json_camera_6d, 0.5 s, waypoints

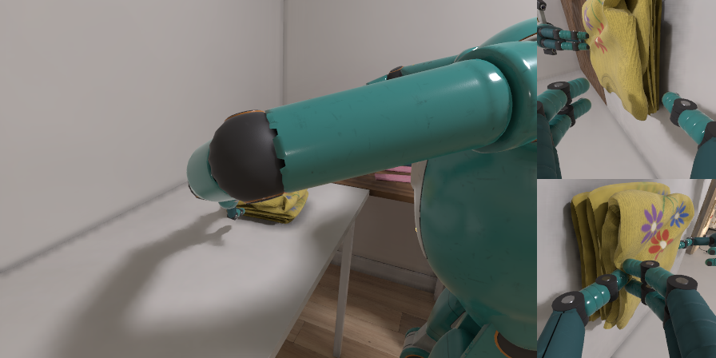R 62 -11 1028, -42 81 -40, -14 -50 -86, 0, tips 0 -7 146, 12 4 147, -12 5 147. L -56 40 838, 26 16 95, -33 94 -6, 73, tips 0 46 146, 12 -44 147, -12 -44 147. Base. Camera 1229, -1 -93 -37
{"right": {"position": [0.062, -0.011, 1.028], "rotation": [0.896, 0.305, -0.324, -0.139, -0.498, -0.856], "gripper": 0.000, "thumb": [0.000, -0.007, 0.146], "index": [0.012, 0.004, 0.147], "middle": [-0.012, 0.005, 0.147]}, "left": {"position": [-0.056, 0.040, 0.838], "rotation": [0.907, 0.301, -0.294, -0.333, 0.941, -0.064], "gripper": 0.073, "thumb": [0.000, 0.046, 0.146], "index": [0.012, -0.044, 0.147], "middle": [-0.012, -0.044, 0.147]}, "base": [0.000, 0.000, 0.000]}

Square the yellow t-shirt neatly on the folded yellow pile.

{"right": {"position": [0.064, -0.019, 1.019], "rotation": [0.893, 0.312, -0.325, -0.127, -0.517, -0.847], "gripper": 0.001, "thumb": [0.000, -0.014, 0.145], "index": [0.012, 0.012, 0.146], "middle": [-0.012, 0.012, 0.146]}, "left": {"position": [-0.042, 0.040, 0.834], "rotation": [0.906, 0.302, -0.295, -0.336, 0.939, -0.071], "gripper": 0.073, "thumb": [0.000, 0.046, 0.146], "index": [0.012, -0.045, 0.147], "middle": [-0.012, -0.045, 0.147]}, "base": [0.000, 0.000, 0.000]}
